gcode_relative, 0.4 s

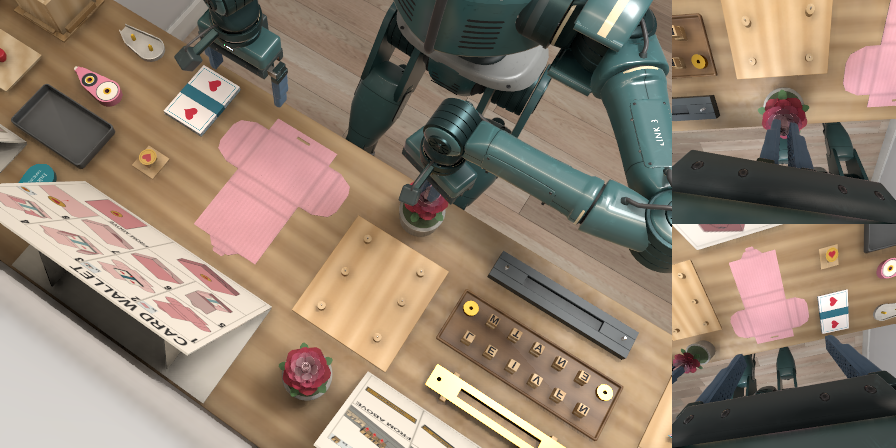R 367 -198 251, 0 0 -100, 0 -100 0, 110. L 313 114 129, 0 0 -100, -29 -96 0, 11. Base. Camera 769 217 1120, -30 -19 -94, -56 83 2

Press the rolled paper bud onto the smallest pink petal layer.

T2 G91 G1 X-0.1 Y0.1 Z-2.4 A0.0 B0.0 C0.0 S8.9
